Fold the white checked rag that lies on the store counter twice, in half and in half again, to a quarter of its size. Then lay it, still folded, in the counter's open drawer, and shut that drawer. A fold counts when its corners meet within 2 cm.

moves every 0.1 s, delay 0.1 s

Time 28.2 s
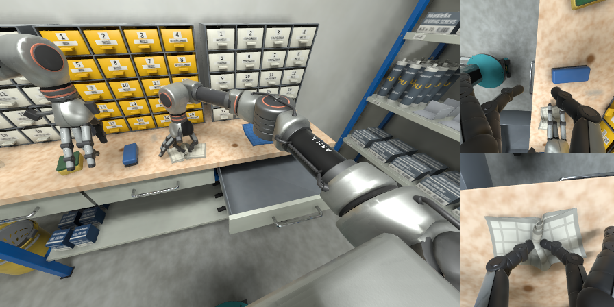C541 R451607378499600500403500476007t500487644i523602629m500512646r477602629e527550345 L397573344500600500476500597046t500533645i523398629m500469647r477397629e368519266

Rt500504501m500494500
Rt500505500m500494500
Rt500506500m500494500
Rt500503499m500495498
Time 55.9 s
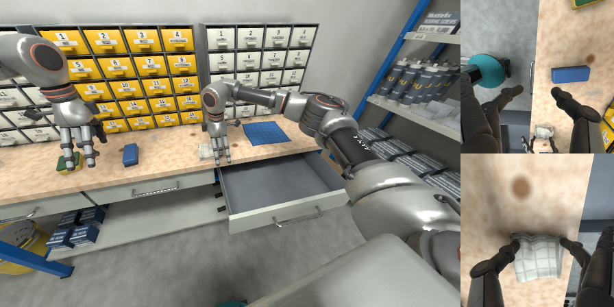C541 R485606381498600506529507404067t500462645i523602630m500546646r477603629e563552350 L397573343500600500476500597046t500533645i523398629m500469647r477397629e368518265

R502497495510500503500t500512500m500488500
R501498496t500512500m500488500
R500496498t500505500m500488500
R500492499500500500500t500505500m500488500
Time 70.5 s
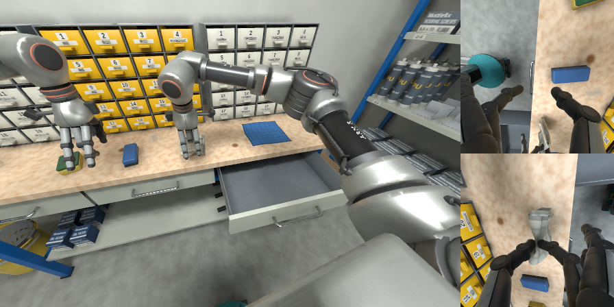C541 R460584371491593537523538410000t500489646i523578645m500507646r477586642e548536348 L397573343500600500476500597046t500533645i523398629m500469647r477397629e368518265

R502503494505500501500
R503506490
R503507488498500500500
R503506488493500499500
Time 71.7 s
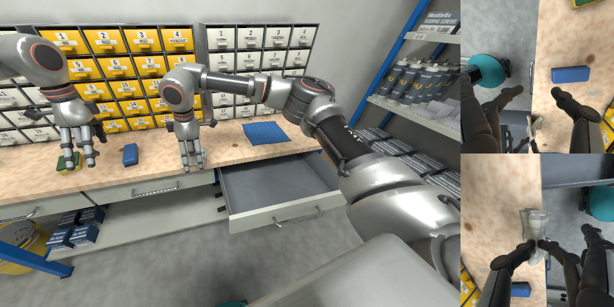C541 R463590358496599514524515404000t500490646i523578645m500508646r477586642e548541349 L397573343500600500476500597046t500533645i523398629m500469647r477397629e368518265

hold
hold
hold
hold
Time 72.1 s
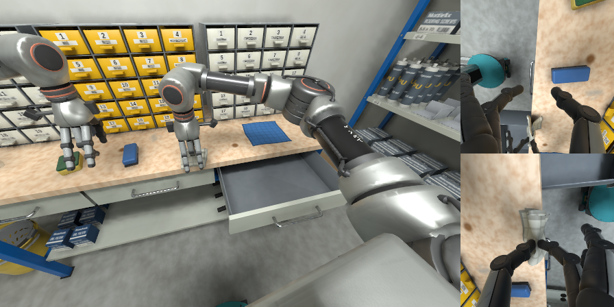C541 R463590358496599514524515404000t500490646i523578645m500507646r477586642e548541349 L397573343500600500476500597046t500533645i523398629m500469647r477397629e368518265

hold
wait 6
R501502495496500499500
R502505490492500498500
R502509490492500498500
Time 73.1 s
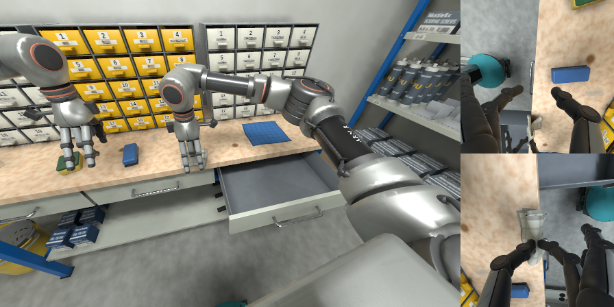C541 R464591356498600509524509403000t500490646i523578645m500507646r477586642e548542349 L397573344500600500476500597046t500533645i523398629m500469647r477397629e368518265

R502511491494500498500
R502513492496500499500
R502514494497501499500
R502516495500500500500
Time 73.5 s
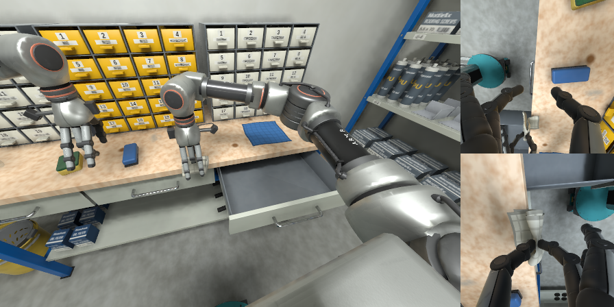C541 R465597352500600502524502403000t500490646i523578645m500507646r477586642e548546349 L397573344500600500476500597046t500533645i523398629m500469647r477397629e368518265

R501516496503500501500
R501516497505500502500
R501515497506500502500
R500509498504500501500
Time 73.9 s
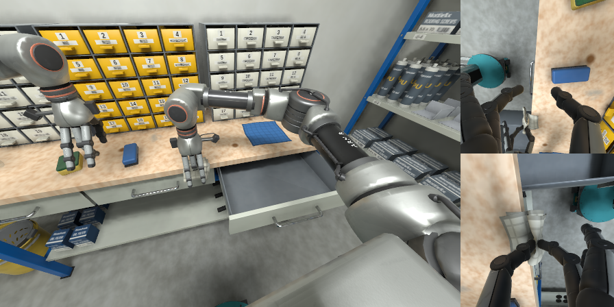C541 R465603351498600507524508403000t500490646i523578645m500507646r477586642e549548350 L397573343500600500476500597046t500533645i523398629m500469647r477397629e368518265

hold
hold
hold
hold
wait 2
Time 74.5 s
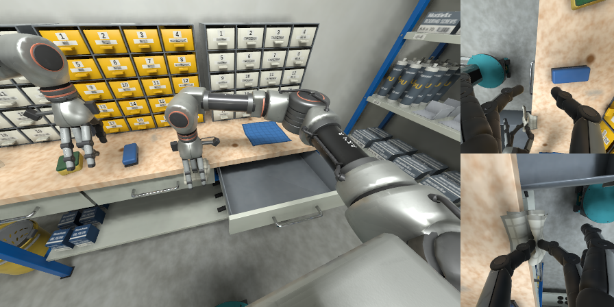C541 R465604351497600510524510403000t500490646i523578645m500507646r477586642e550549350 L397573343500600500476500597046t500533645i523398629m500469647r477397629e368518265

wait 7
Lt500493500i500503503m500504500r500503503
Lt500496501i500505505m500503501r500505505
Lt500496501
Lt500496501i500506505m500503501r500506505
Lt500495501i500506504r500506504
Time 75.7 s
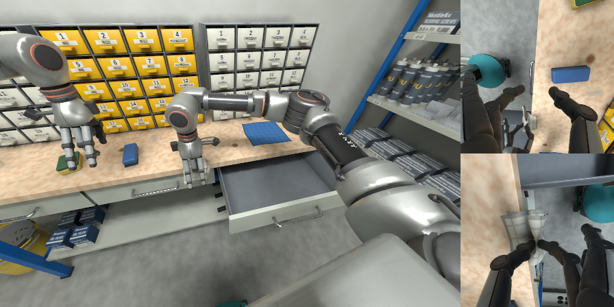C541 R465604351497600510524510403000t500490646i523578645m500507646r477587642e549549350 L397573343500600500476500597039t500528646i523402633m500472647r477402633e368518265

Lt500494500i500506504m500503501r500506504
Lt500494500i500506504m500503501r500506504
Lt500493499i500506504m500503500r500506504
Lt500493499i500506504m500504499r500506504
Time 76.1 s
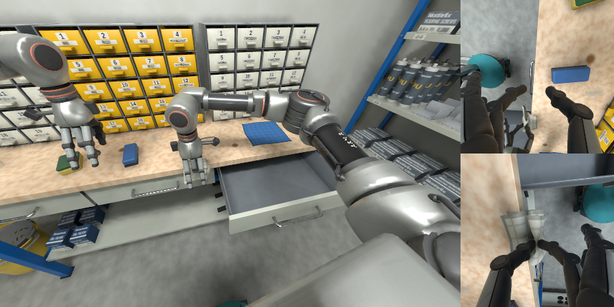C541 R465604351497600510524510403000t500490646i523578645m500507646r477587642e549549350 L397573343500600500476500597030t500522646i523409638m500475648r477409638e368518265

Lt500493499i500506504m500505499r500506504
Lt500493499i500506504m500504500r500506504
Li500506503m500504500r500506503
L502501501t500497500i500506503m500504500r500506503
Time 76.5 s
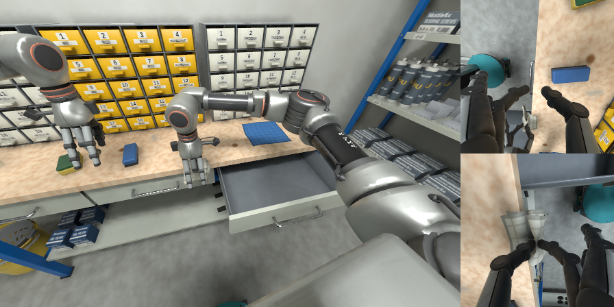C541 R465604351497600510524510403000t500490646i523578645m500507646r477587642e549549350 L397573343500600500476500597016t500514645i523417644m500480648r477417643e368518265

L508505503501500496500i500506503m500504500r500506503
L515509506502500492500i500506503m500504499r500506503
L517511508503500491500i500507503m500505499r500507503
L518510508504499491500i500507503m500505499r500507503
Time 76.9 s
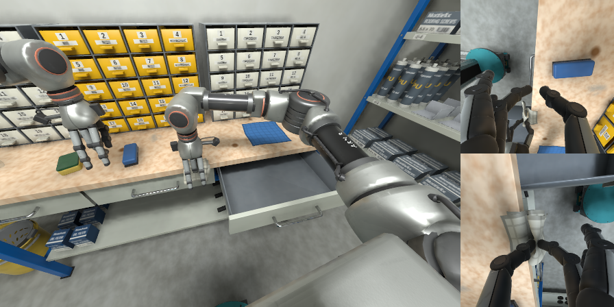C541 R465604351498600510524510403000t500490646i523578645m500507646r477587642e549549350 L401576345507600502476500597011t500513645i523423647m500485647r477423646e368521266

L518511507504499490500i500507503r500507503
L519511507503500490500i500507502r500507502
L518511508503500491500i500507502r500507502
L518511508503500490500i500507502r500507502
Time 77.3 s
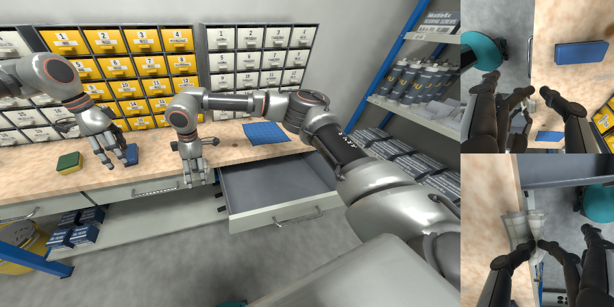C541 R465604351498600510524510403000t500490646i523578645m500507646r477587642e550549350 L411581349522597508475498597007t500513645i523433650m500489647r477433650e366528268

L518511508503500490500i500507502r500507502
L518511508504500491500i500507502r500507502
L518511507504500490500i500507502r500507502
L518511507503499490500i500507501r500507501
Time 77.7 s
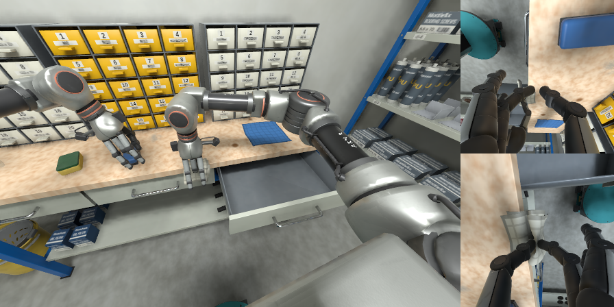C541 R465604351498600510524510403000t500490646i523578645m500507646r477587642e550549350 L418585353535593512474497597007t500513645i523440652m500489647r477440652e365533269

L518511508503499490500i500507501r500507501
L518512508504500491500i500507501r500507501
L518512508504500491500i500507501r500507501
L518511508503500490500i500507501r500507501
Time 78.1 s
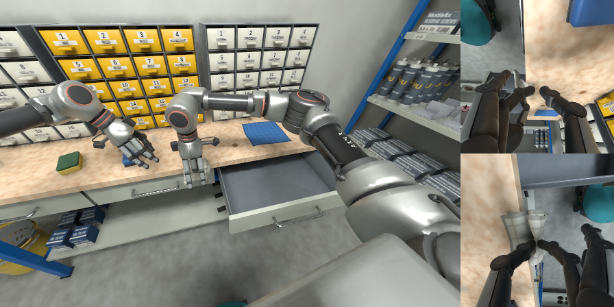C541 R465604351498600510524510403000t500490646i523578645m500507646r477587642e549549350 L427590356547587516473496596007t500513645i523448653m500489647r477448653e365540271

L518511508503500490500i500507501r500507501e501516504
L518511508504499490500i500507501r500507501
L519512507504499491500i500507500r500507500
L517511506503500491500i500507500r500507500
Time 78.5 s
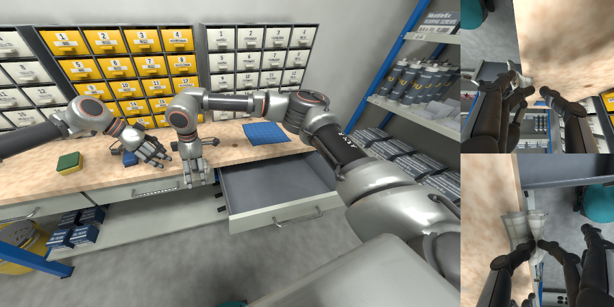C541 R465605351498600510524510403000t500490646i523578645m500507646r477587642e549549350 L435595360559578521472496596007t500513645i523456655m500489647r477456654e365548272

L510506504502500494500i500507500r500507500
L503502502i500507500r500507500
Li500507500r500507500
Li500507500r500507500
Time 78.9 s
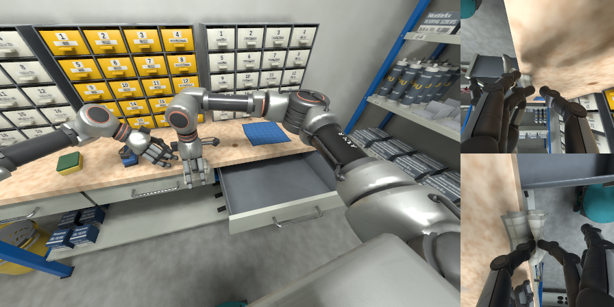C541 R465605351498600510524510403000t500490646i523578645m500507645r477587642e550549350 L439597361564573522472496596007t500513645i523464654m500489647r477464654e366554273

Li500497499r500497499
Li500497499r500507499
Li500497499
Li500497499
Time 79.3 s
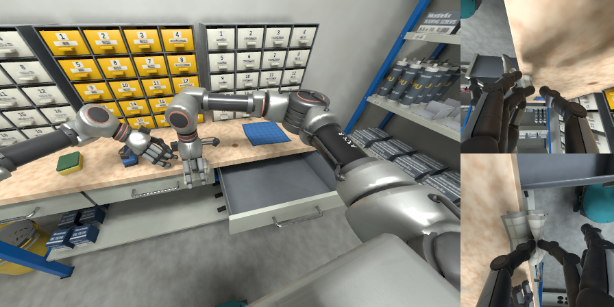C541 R465605351497600510524510403000t500490646i523578645m500507645r477587642e550549350 L439597361564573522472496596007t500513645i523465654m500489647r477469654e365554273

Lr500507499
Lr500507499
Li500497499r500507499
Lr500507499
